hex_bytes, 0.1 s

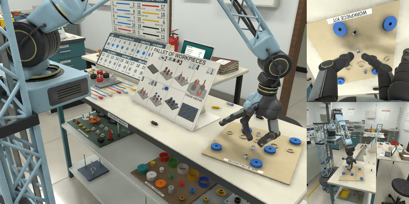R 355 507 818, -4 100 5, -64 -6 77, 21, tips 0 -23 176, 30 124 157, 0 21 178, -30 124 157. Base. Camera 566, 0 41 91, 100 1 0

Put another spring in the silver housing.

7FC7FF815800800800DD5800800800800800800800800800800800800800800800
